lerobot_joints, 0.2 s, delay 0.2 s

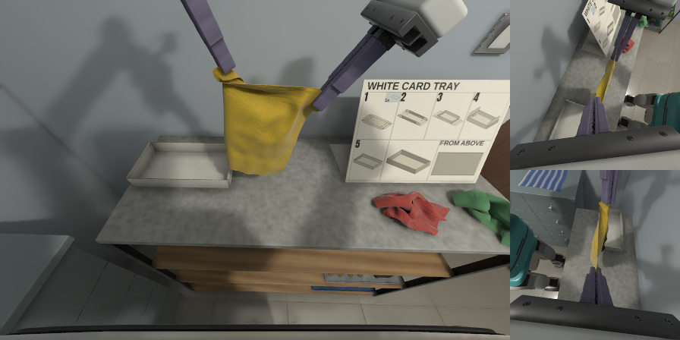R joints 133 45 -112 93 -40 75 -43, 458 -121 1196, 4 52 -86, 100 -7 0, 2. L joints 130 28 -98 79 -49 85 -8, 476 50 1254, 11 -38 -92, -90 -43 7, 3. Torso joints 387. Base. Head 0 49. Camera 148 0 1353, 66 0 -75, 0 -100 0
{"right_j1.pos": 132.6, "right_j2.pos": 45.3, "right_j3.pos": -111.6, "right_j4.pos": 93.3, "right_j5.pos": -39.9, "right_j6.pos": 75.1, "right_j7.pos": -42.5, "right_grip.pos": 1, "left_j1.pos": 129.9, "left_j2.pos": 27.9, "left_j3.pos": -97.5, "left_j4.pos": 79.2, "left_j5.pos": -49.1, "left_j6.pos": 85.4, "left_j7.pos": -8.3, "left_grip.pos": 2, "t1.pos": 386.7, "forward.pos": 0.0, "left.pos": 0.0, "turn_left.pos": 0.0, "pan.pos": 0.0, "tilt.pos": 48.6}

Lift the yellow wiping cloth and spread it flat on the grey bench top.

{"right_j1.pos": 135.4, "right_j2.pos": 35.4, "right_j3.pos": -111.4, "right_j4.pos": 82.5, "right_j5.pos": -40.8, "right_j6.pos": 86.1, "right_j7.pos": -42.2, "right_grip.pos": 1, "left_j1.pos": 122.6, "left_j2.pos": 37.2, "left_j3.pos": -94.5, "left_j4.pos": 90.6, "left_j5.pos": -49.9, "left_j6.pos": 71.0, "left_j7.pos": -15.1, "left_grip.pos": 4, "t1.pos": 386.1, "forward.pos": -0.1, "left.pos": 0.0, "turn_left.pos": 0.0, "pan.pos": 0.2, "tilt.pos": 48.5}
